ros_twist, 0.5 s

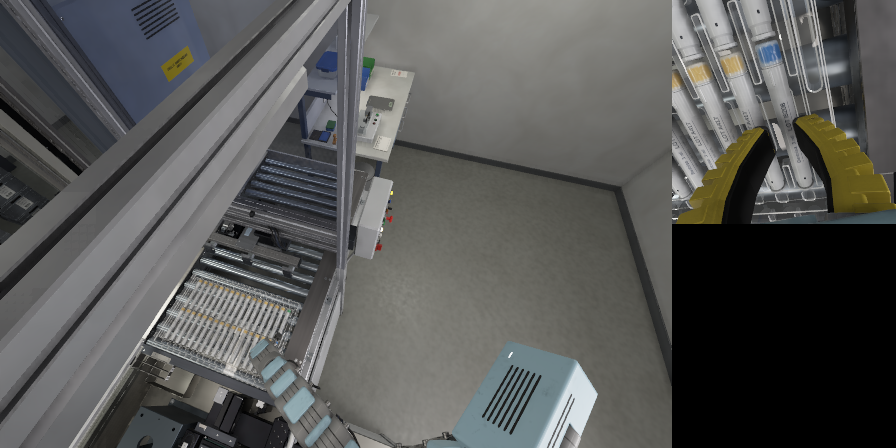R 216 630 41, 0 13 -99, 2 -99 -13, 21. Base. Camera 167 294 1379, 51 17 -84, 32 -95 0

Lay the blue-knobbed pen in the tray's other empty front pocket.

twist: {linear: {x: 0.000, y: 0.000, z: 0.018}, angular: {x: 0.00, y: 0.00, z: 0.00}}
gripper: {position: 0.024}
cmd_vel: {linear: {x: 0.000, y: 0.000}, angular: {z: 0.000}}
